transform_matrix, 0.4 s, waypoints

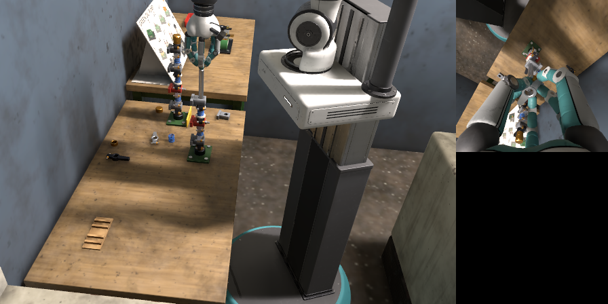R 318 -185 374, 0 0 -100, 80 -60 0, 23, tips 0 -12 147, 26 -7 147, 10 13 147, -17 24 146, -25 -8 147. Base. Camera 618 1004 937, -26 -76 -60, -96 28 6
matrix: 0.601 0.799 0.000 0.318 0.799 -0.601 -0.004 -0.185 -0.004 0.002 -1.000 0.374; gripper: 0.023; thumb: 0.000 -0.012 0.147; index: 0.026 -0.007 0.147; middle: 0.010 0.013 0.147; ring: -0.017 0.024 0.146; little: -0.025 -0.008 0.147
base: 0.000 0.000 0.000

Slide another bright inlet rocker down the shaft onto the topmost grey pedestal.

matrix: 0.642 0.766 -0.001 0.319 0.766 -0.642 -0.004 -0.186 -0.004 0.002 -1.000 0.364; gripper: 0.008; thumb: 0.001 -0.007 0.144; index: 0.019 -0.003 0.144; middle: 0.006 0.004 0.142; ring: -0.014 0.015 0.142; little: -0.020 -0.002 0.144
